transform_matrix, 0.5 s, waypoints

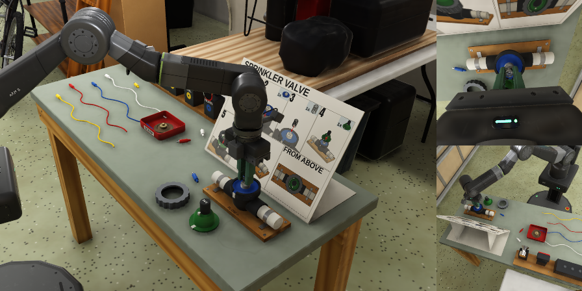R 688 -379 101, 0 0 -100, 23 -97 0, 15. Camera 245 -1141 770, 36 75 -55, 90 -44 0
matrix: 0.974 0.227 0.003 0.688 0.227 -0.974 0.003 -0.379 0.003 -0.002 -1.000 0.101; gripper: 0.015

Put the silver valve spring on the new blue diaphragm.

matrix: 0.974 0.227 0.002 0.688 0.227 -0.974 0.003 -0.380 0.003 -0.002 -1.000 0.097; gripper: 0.012
